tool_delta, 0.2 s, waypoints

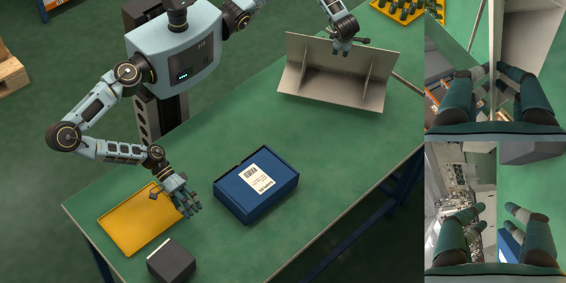R -84 1564 908, 60 40 -69, -27 92 30, 30, tips 19 -23 131, 19 23 131, -19 23 131, -19 -23 131. L 463 1419 1520, 14 86 49, -23 51 -83, 0, tips 18 7 130, 19 -6 131, -19 -6 131, -19 6 131. Base. Camera 2500, -1 80 61, 100 1 0

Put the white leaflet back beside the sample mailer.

R500500500500500500499t500500501i500500500m500500500r500500500 L479521488499492487500t500479487i500535473m500536472r500464472 B500500500
